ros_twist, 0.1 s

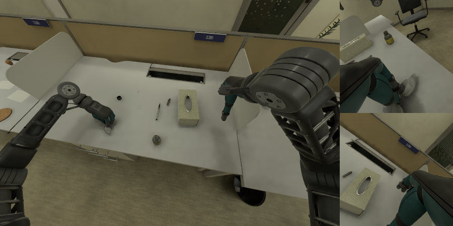R 494 -129 1001, 0 0 -100, 100 0 0, 96, tips 15 -12 123, 21 106 124, 4 106 125, -13 107 122. L 437 388 767, -14 -1 -99, 0 100 -1, 0, tips 15 -37 126, 22 -49 125, 4 -48 125, -12 -47 122. Base. Head 10 58. Camera 227 12 1320, 52 9 -85, 18 -98 0

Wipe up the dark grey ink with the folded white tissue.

right_twist: {linear: {x: 0.000, y: 0.000, z: 0.000}, angular: {x: 0.00, y: 0.00, z: 0.00}}
right_gripper: {position: 0.096}
right_thumb: {thumb_x: 0.000, thumb_y: 0.000, thumb_z: 0.000}
right_index: {index_x: 0.000, index_y: 0.000, index_z: 0.000}
right_middle: {middle_x: 0.000, middle_y: 0.000, middle_z: 0.000}
right_ring: {ring_x: 0.000, ring_y: 0.000, ring_z: 0.000}
left_twist: {linear: {x: 0.017, y: -0.012, z: 0.000}, angular: {x: 0.00, y: 0.00, z: 0.00}}
left_gripper: {position: 0.000}
left_thumb: {thumb_x: 0.000, thumb_y: 0.000, thumb_z: 0.000}
left_index: {index_x: 0.000, index_y: 0.000, index_z: 0.000}
left_middle: {middle_x: 0.000, middle_y: 0.000, middle_z: 0.000}
left_ring: {ring_x: 0.000, ring_y: 0.000, ring_z: 0.000}
cmd_vel: {linear: {x: 0.000, y: 0.000}, angular: {z: 0.00}}
head: {pan: 0.00, tilt: 0.00}
